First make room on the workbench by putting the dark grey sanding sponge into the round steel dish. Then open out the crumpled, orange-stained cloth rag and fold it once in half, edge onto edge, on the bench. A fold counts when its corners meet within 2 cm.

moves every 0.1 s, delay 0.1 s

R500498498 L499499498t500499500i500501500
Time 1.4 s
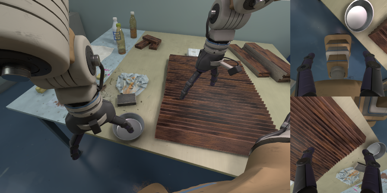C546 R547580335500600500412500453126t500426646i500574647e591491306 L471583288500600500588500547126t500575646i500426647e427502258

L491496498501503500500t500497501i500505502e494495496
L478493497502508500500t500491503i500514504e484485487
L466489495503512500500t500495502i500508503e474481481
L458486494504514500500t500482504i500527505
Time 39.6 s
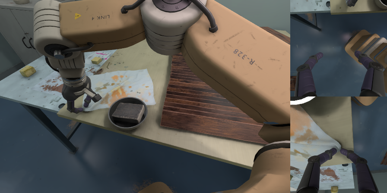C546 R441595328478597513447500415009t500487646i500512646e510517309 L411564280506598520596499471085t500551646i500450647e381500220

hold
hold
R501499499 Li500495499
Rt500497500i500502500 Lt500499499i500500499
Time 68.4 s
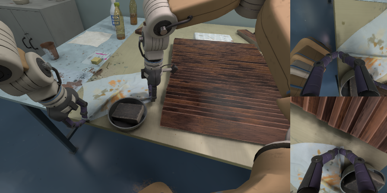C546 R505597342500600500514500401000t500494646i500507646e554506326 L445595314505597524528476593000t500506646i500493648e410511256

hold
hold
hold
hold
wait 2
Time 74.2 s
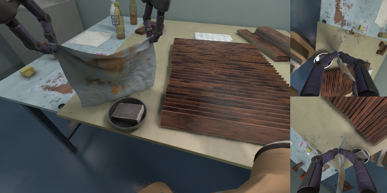C546 R503543356489597521541524412000t500494646i500507646e553482304 L442535327502591542502458591000t500505646i500493648e429487244

R501497515502498501500 L502498503501500499500
R500499518502498501500 L502501507502500499500
R498503518503498501500 L500505509503500500500
R496507517 L498508511503500500500
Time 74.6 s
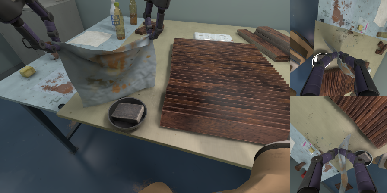C546 R503543363487596523543526414000t500493646i500507646e551483306 L443536330503590544502456590000t500505646i500493648e430488245

R496509517503499501500 L496511512503500500500
R494512516503499501500 L494514513503501500500
R494513514503499501500 L494515514503501500500
R493514514503499501500e493515514 L492516515502501501500
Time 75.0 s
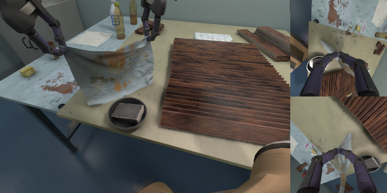C546 R501548371486596526544529415000t500493646i500507646e549487310 L442542336504588547503453588000t500505646i500493648e428491248

R492515513502499501500e492517514 L491517515502502501500
R493516513502499501500e492517514 L491517514503502501500
R492516513503499501500e491517513 L490518514504501501500
R491516513503500501500e490518512 L491517514504501500500
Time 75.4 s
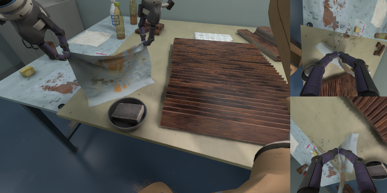C546 R498556378484595528545532417000t500493646i500507646e547493315 L438550344503587550506450587000t500505646i500493648e427497253

R491517513502500501500e488519511 L491517514504501500500
R491518514502500501500e488519510 L490518514504501500500
R492517514503500501500e488520510 L491518514504501500500
R491516514503500502500e486521509 L491518514504501501500
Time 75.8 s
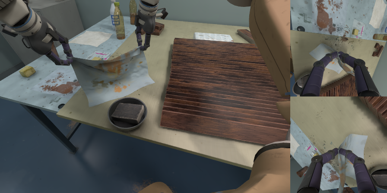C546 R494564385483594531545535418000t500493646i500507646e543500320 L434558351504584554507446584000t500505646i500493648e424503256

R491516513 L491517513503500501500
R492516512502500501500 L491516513503500500500
R493514511503500501500e485519505 L493514511504501500500
R496507506e490515504 L495508505
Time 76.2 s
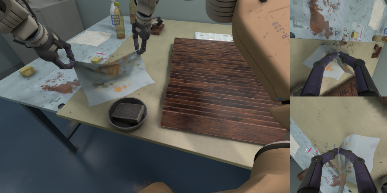C546 R491571392482592534544538419000t500493646i500507646e538507322 L430566358504582557508443581000t500505646i500493648e424510260

hold
hold
hold
hold
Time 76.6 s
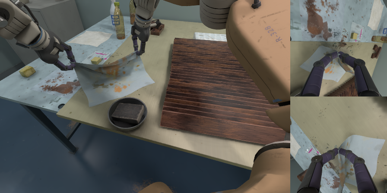C546 R490573393481592535544540419000t500493646i500507646e536511324 L430568359504581559509441580000t500505646i500493648e423512261

hold
R501499497
R501499496
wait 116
R505500493498500499500 L505500491497500501500
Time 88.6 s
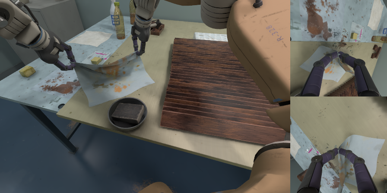C546 R490573393481592535544540419000t500493646i500507646e537510324 L430568359504581559509441580000t500505646i500493648e423512261

R509502487497501498500 L510502484495501501500
R511503485496501498500 L512503480494501501500
R512504484495500498500 L511504480494501501500
R512506483494500497500 L512507480494502502500
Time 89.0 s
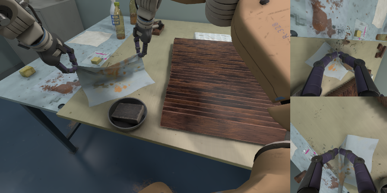C546 R493574389483593531544536417000t500493646i500507646e540509324 L433569355503584554510446584000t500505646i500493648e424510260

R514508482494500496500 L512510480494502502500
R513509483494500496500 L511511482495502501500
R512510484493500496500 L511513483495503501500
R510512486493500496500 L511514483494503501500
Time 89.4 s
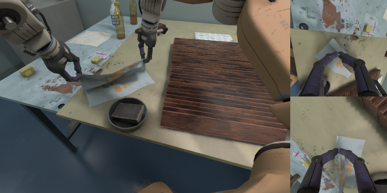C546 R498578383488597523545526415000t500493646i500507646e543509325 L438573347503588547514453587000t500505646i500493648e424508259

R509512487494500497500 L510515484494503502500
R508512489495500497500 L508515486495503502500
R507511490495500497500 L507515488496503501500
R505510492495500497500 L505514490496502501500
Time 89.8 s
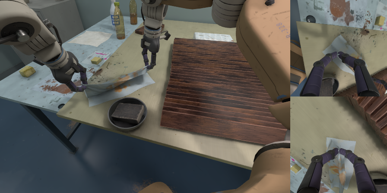C546 R503584378492599514546516413000t500493646i500507646e543511326 L443580341502592539519461590000t500505646i500493648e424509260

R504509493496500498500 L504513491497502501500
R504509494497500498500 L504513492498502500500
R503508494497500498500 L503511493499502500500
R501504496 L501506495
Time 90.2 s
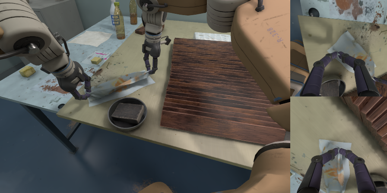C546 R505589375496600508547509412000t500493646i500507646e541513327 L445587337502594535523466591000t500505646i500493648e424511261

hold
hold
hold
hold
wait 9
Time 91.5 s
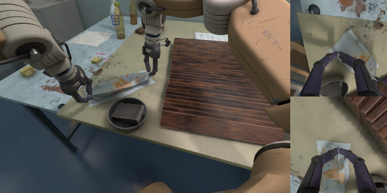C546 R505590375497600506547507412000t500493646i500507646e540514327 L445589337502594535523466591000t500505646i500493648e424512261

R498493501502500501500 L496491503501498500500
R495486504504500502500 L493483508503497499500
R494483506506500503500 L491479510504497498500
R493482507507500504500 L490477512505496498500
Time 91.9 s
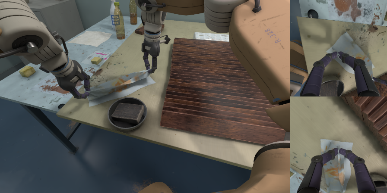C546 R503586377495599510547511412000t500493646i500507646e540513326 L443585339502593537520463591000t500505646i500493648e424511261

R492483508506500504500 L489479514506496499500
R491484510506500503500 L488482515506497499500
R489485512507500503500 L487483517506498498500
R489487512507500504500 L486486517507498498500
